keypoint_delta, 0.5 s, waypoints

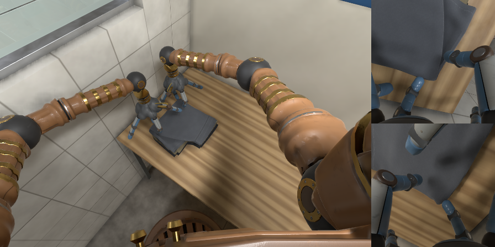R -28 811 676, 18 97 -13, -50 21 84, 62, tips 0 -41 179, 146 0 158, 0 41 179, -145 0 159. L -151 814 510, 18 97 -14, 49 -21 -85, 63, tips 0 41 179, 146 0 157, 0 -41 179, -146 0 158. Base. Head -15 57. Camera 1730, 0 84 54, 100 0 0

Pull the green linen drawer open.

R556427457465518521476494521t500500500i501500499m500500500r499500499 L554429460455519516486493534t500500500i500500500m500500499r500500500 B500500500
